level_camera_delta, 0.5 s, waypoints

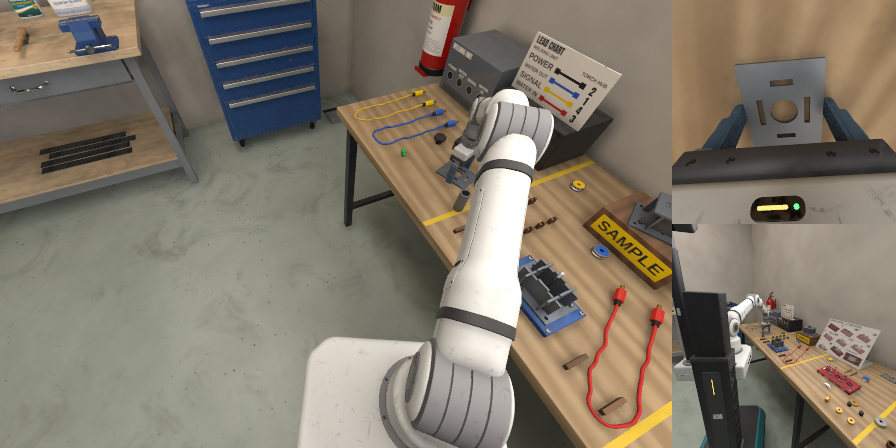R 405 700 723, 1 100 0, -75 1 -66, 88. Base. Head 4 54. Camera 712, 0 81 59, 100 0 0

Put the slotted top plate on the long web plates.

R501407493500501500490 B500500500
